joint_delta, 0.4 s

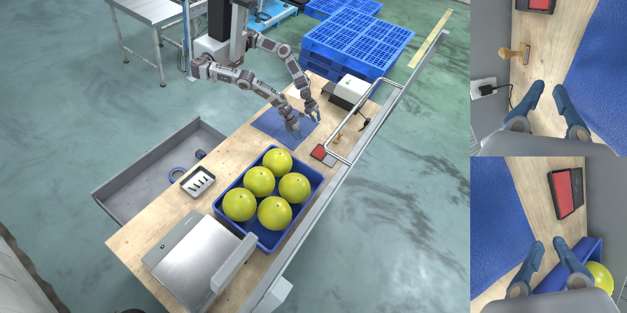R joints 97 -18 15 39 24 -12 -89, 635 -52 976, 69 0 -73, 73 -1 69, 14. L joints 97 7 43 49 30 1 -123, 645 157 974, 68 -1 -73, -73 1 -68, 14. Torso joints 551. Base. Camera 927 -1122 2069, -34 52 -79, 78 62 7

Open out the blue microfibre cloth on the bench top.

R588527547666508522522503 L555557512646542523524503 B500500500
